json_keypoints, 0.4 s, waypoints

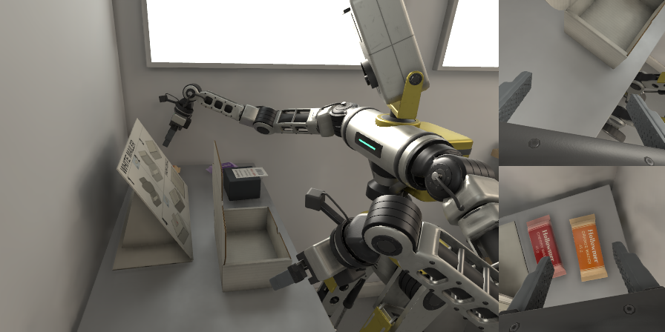R 607 -545 141, 48 -6 -87, -11 -99 1, 69. L 374 270 167, 26 -59 -77, -92 -40 0, 110. Base. Camera 578 693 551, -21 -90 -39, -97 22 3
{"right": {"points": [548.7, -537.7, 246.0, 611.4, -500.6, 140.9, 601.9, -588.6, 141.4]}, "left": {"points": [343.1, 340.2, 259.3, 314.7, 243.6, 167.1, 433.7, 296.0, 167.3]}, "base": [0.0, 0.0, 0.000]}

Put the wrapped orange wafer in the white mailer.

{"right": {"points": [551.0, -539.4, 132.7, 614.0, -502.9, 27.6, 603.7, -590.8, 28.1]}, "left": {"points": [343.3, 339.9, 259.3, 314.8, 243.3, 167.1, 433.8, 295.7, 167.2]}, "base": [0.2, 0.0, 0.000]}
